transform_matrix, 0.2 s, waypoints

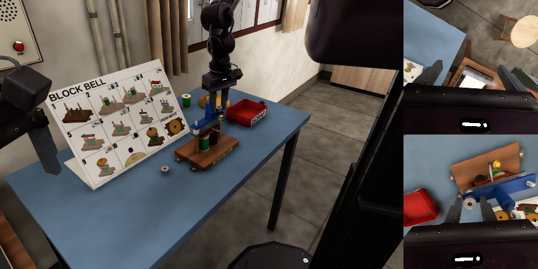R 357 -194 973, 0 0 -100, 60 80 0, 36. L 450 441 1158, 0 0 -100, 0 100 0, 110. Base. Camera 180 572 1382, 25 -79 -56, -96 -29 0
right matrix: -0.804 0.595 0.000 0.357 0.595 0.804 -0.002 -0.194 -0.001 -0.001 -1.000 0.973; gripper: 0.036
left matrix: -1.000 0.000 -0.002 0.450 0.000 1.000 -0.002 0.441 0.002 -0.002 -1.000 1.158; gripper: 0.110
base: 0.000 0.000 0.000

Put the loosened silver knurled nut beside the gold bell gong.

right matrix: -0.591 0.807 -0.001 0.357 0.807 0.591 -0.003 -0.195 -0.001 -0.003 -1.000 0.973
left matrix: -1.000 0.000 -0.002 0.450 0.000 1.000 -0.001 0.441 0.002 -0.001 -1.000 1.158
